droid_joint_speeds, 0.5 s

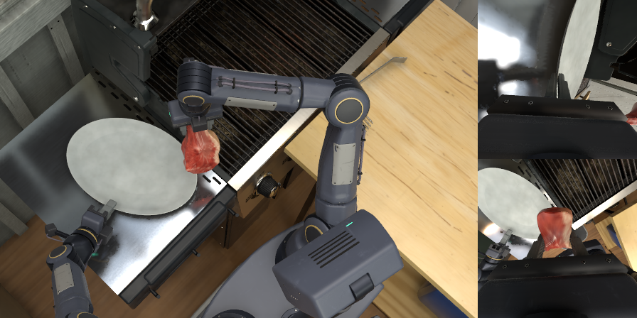R joints 14 28 59 78 -39 100 74, 446 -137 256, 0 0 -100, -54 -84 0, 48. L joints 19 39 10 104 52 40 -37, 519 107 27, 28 -79 -54, 19 -51 84, 3. Torso joints 505. Camera 36 254 1605, 20 -28 -94, -73 -68 5

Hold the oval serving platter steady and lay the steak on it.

[-0.34, 0.43, 0.02, -0.18, -0.27, 0.00, -0.71, 0.59, 0.00, 0.00, 0.00, 0.00, 0.00, 0.00, 0.00, 1.00, -0.001]
